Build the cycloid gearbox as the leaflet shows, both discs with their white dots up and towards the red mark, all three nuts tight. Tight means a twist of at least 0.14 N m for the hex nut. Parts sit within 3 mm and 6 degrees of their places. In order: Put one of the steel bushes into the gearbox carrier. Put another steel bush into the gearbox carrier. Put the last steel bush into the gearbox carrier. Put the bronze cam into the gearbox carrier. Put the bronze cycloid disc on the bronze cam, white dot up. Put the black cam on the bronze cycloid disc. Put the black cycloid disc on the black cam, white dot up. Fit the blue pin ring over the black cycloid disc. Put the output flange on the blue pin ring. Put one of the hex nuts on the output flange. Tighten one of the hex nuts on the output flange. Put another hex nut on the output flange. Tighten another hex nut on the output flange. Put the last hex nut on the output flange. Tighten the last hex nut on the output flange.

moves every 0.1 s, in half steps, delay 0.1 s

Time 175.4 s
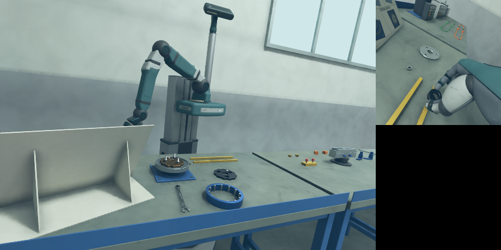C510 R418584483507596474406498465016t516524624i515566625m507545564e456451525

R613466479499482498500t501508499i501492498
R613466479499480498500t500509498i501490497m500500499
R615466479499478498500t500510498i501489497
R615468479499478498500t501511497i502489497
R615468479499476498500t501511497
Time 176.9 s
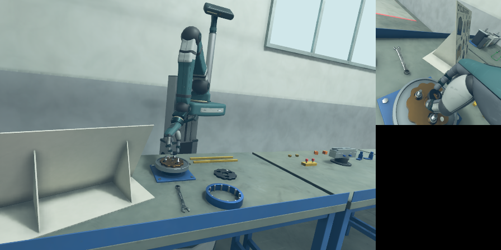C510 R488571472522596480436499423015t515524624i516565625m507545563e495434512

Rm500499502
R501502497504498501500m500499502
R501502497509494501500
R499502498512490504500
R499502496512488504500
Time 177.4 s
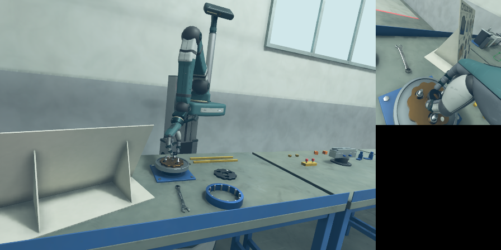C510 R489572472522596485438502421015t515524624i515566625m507544565e495434513

R499510496509490503500
R499524498507494502500
R500530500
R500526500
R500520500
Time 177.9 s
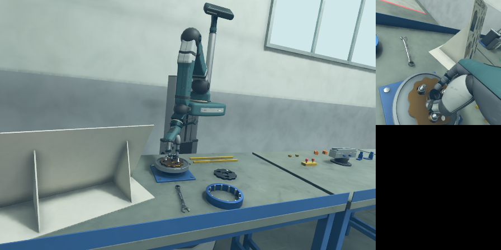C510 R488577471520598493443506418015t515524624i515566625m507544565e494437511

R501516502
R500510500
R500504500
Rt500506499i501495499
Rt500505499i501496499
